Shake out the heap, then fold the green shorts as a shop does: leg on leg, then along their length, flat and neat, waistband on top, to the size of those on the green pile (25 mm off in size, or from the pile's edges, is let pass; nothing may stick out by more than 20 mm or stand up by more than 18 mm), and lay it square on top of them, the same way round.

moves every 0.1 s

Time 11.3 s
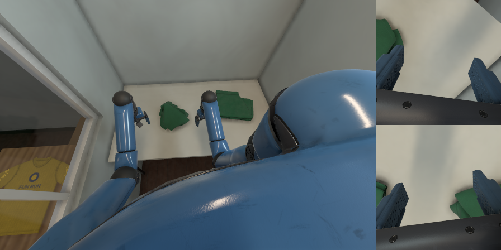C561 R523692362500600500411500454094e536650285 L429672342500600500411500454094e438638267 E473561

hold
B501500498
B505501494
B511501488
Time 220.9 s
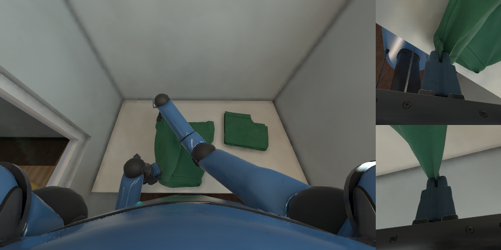C557 R453669395479578558402483487003e513627296 L459684288517598508586481548003e438645207 E500557

R491507499 L494505500
R498501500
hold
hold
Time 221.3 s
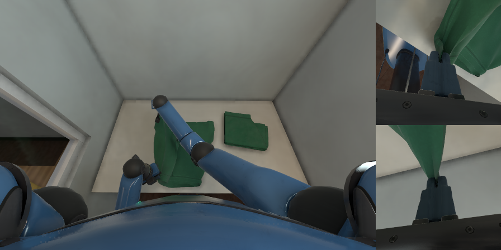C557 R451669395478578559402483486003e512626296 L458685288517598508585481550003e439645206 E500557

hold
hold
hold
hold
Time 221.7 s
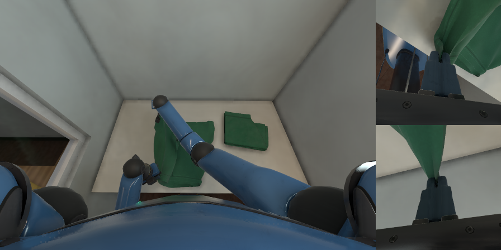C557 R452669395478578559402483486003e512626296 L458685288517598508585481550003e439645206 E500557

hold
hold
hold
R489502499501500501500 L494501499500498500500
R478504499501499502500 L488502499500496501500
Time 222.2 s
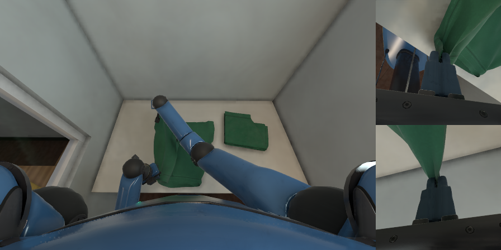C557 R450670395478578559403482486003e511625296 L456685288517598508584481551003e439644206 E500557

R473503499501498503500 L485502500501495501500
R474502499502498503500 L486502500501495501500
R489500499 L495501499501500501500
R506497499500500500500 L506499499500506500500
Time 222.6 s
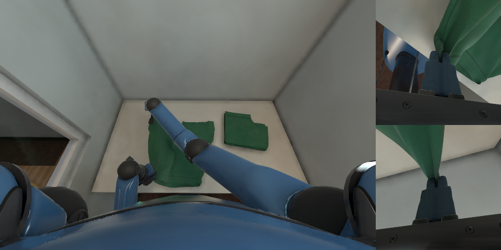C557 R441671394474576560403480484003e507621298 L452686288515598510582482554003e444644204 E500557

R522493501498501499500 L518496499500509498500
R533492502498501498500 L526495500500512498500
R538493503498500498500 L529496500501513498500
R537495502498501498500 L529498499501513497500
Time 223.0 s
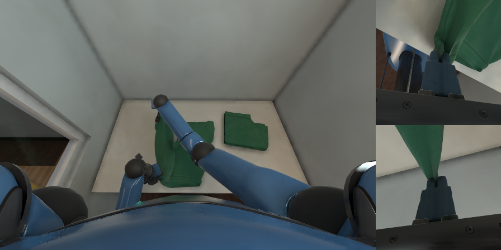C557 R453668395476578558403481485003e514627296 L462685288519598508590480539003e436645207 E500557

R535498501498502499500 L526500499502514498500
R533503501497502500500 L524502499503515499500
R533505501497502500500 L524504499503515500500
R532506500497502500500 L524506499503515500500
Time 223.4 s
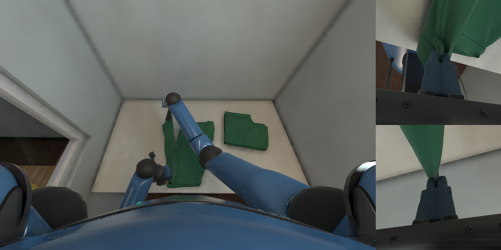C557 R468669395478580555402481489003e521632295 L473686288521597507596478517003e429646212 E500557

R531508500497502500500 L523507499503515500500
R530509501498501500500 L522507499503514500500
R529511500498501500500 L521508499502512499500
R528512500498502501500 L519510500502511499500
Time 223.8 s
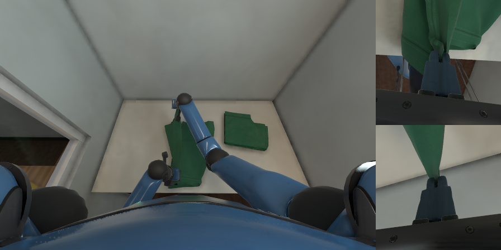C557 R482673395479583552402481492003e528635293 L483690288523597507597477496003e426648218 E500557

R527514500498501501500 L519511500503511500500
R526516500498501501500 L518512499503511500500
R526518500498501501500 L517512500502511500500
R526519500498501501500 L517512500502510500500
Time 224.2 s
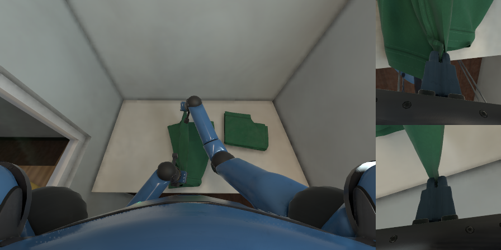C557 R494681395479584550402479494003e534638291 L491695288524597507595478479003e426649224 E500557

R526518500498501501500 L516512499502510500500
R526517499498502501500 L515511500503510500500
R526517499498502502500 L514510500503508500500
R526517500499501503500 L514509499502507500500
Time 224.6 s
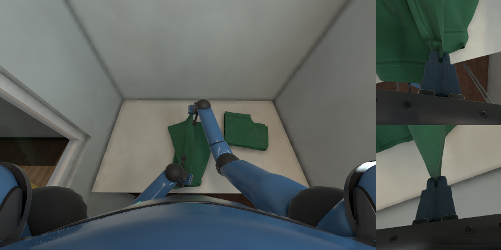C557 R505689395478585548403476497003e539640290 L498700288524597508591480465003e426650228 E500557

R525517500499501503500 L513509499502507500500
R525518499499501503500 L513509500502508500500
R525518500499501503500 L512509500502508500500
R524517500499501503500 L511508500502507501500
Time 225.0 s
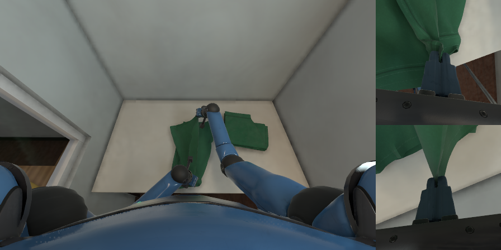C557 R517697395474585546404472499003e544641289 L504705288525597508587482454003e428651232 E500557

R519513500499501502500 L509507499502506501500
R514510499499501501500 L506505499502505500500
hold
R502501500
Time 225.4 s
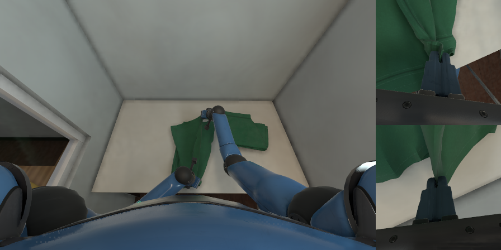C557 R523702395473585545405469500003e546641289 L507707288524597509583484447003e429651233 E500557

hold
hold
hold
hold
hold
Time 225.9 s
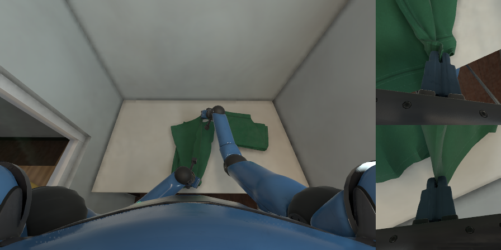C557 R523702395473585545405469500003e546641290 L507707288525597509583484447003e429651233 E500557

R503502500500500502500 L501501500500501501500
R506504500500500503500 L503502500500502501500
R511507500500500503500 L505504500500502501500
R515509500499500504500 L506505500501503502500
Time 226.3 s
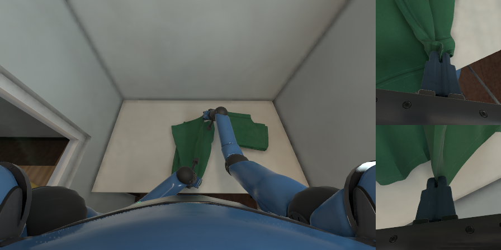C557 R527704395469584545406465500003e548641290 L508708288523597509582485445003e431652235 E500557

R515510500499500505500 L506505500501504502500
R515510500500500505500 L507505500500503502500
R515509499499499505500 L507505500501502502500
R516509499499499504500 L506505500501503503500
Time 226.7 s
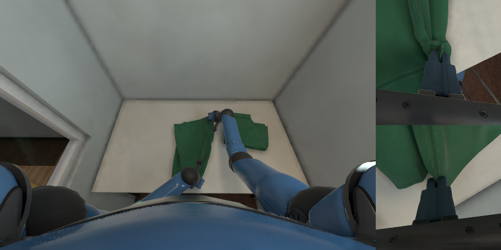C557 R534709395462582543409458500003e552640292 L511711288520598509580489441003e433652237 E500557

R516509499499500504500 L506504500501503503500
R515508499499500504500 L506504499501502503500
R513506499499500503500 L505504499501501503500
R509504499500500502500 L504503500501501502500
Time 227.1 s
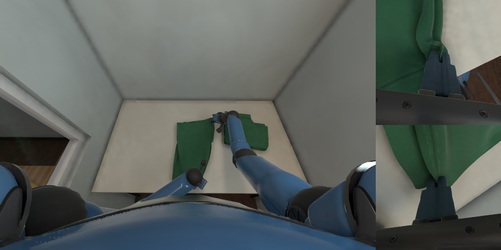C557 R539712395458580542411454500003e556638295 L513713288516598510579494439003e436653240 E500557

R504502499500500501500
hold
hold
hold
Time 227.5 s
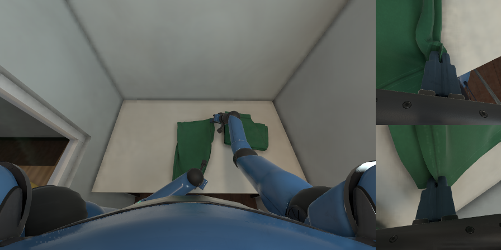C557 R540712395458580542412453500003e557637295 L514713288516598510579494439003e437653240 E500557

R502500499
R504501499
R506501498 L500501500
R507501498
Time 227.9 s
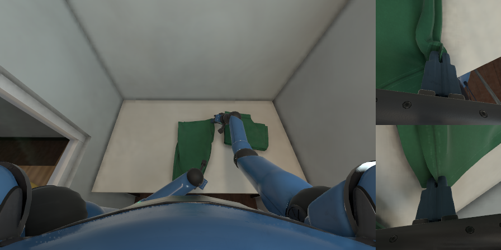C557 R542713394458580542412453500003e557637295 L514713288516598510579494439003e436653240 E500557

R508501497 L500501499
R507501497
R506501498 L500501500501500500500
R505501499
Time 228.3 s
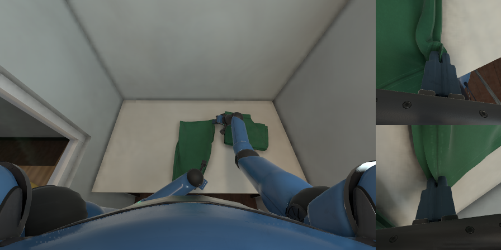C557 R545713393458580542412453500003e558638294 L514714288516598511579494439003e436653240 E500557

hold
hold
R500499500
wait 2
R500500500500500500512 L501500499500500500514
L501500499500500500510
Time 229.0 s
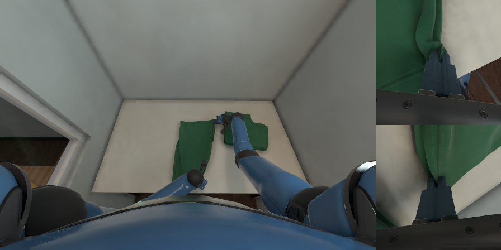C557 R545714393458580542412453500003e559638294 L514714288516598511579494439003e436653240 E500557

L500500500
hold
hold
hold
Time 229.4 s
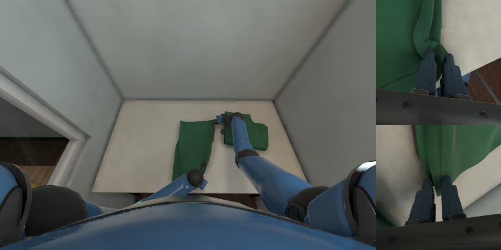C557 R545714393458580542412453500015e559638294 L514714288516598511579494439013e436653240 E500557

R500500500500500500513 L500500500500500500511
hold
hold
hold
